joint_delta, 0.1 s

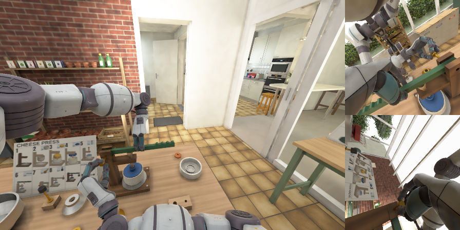R joints 64 15 -78 110 -73 -54 44, 655 229 253, 100 1 3, -3 70 71, 10, tips 22 40 153, 34 73 155, 9 68 155. L joints 130 15 -120 64 141 -103 -136, 742 62 266, -3 1 -100, 100 3 -3, 10, tips 21 -42 153, 34 -72 155, 9 -73 154. Torso joints 461. Base. Camera 217 -17 674, 90 -17 -40, -18 -98 0

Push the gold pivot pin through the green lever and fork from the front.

R503500504495501505504490t502517495i497488496m500494498 L500500500500500500500490t504478493i498513495m499509496 B500500500
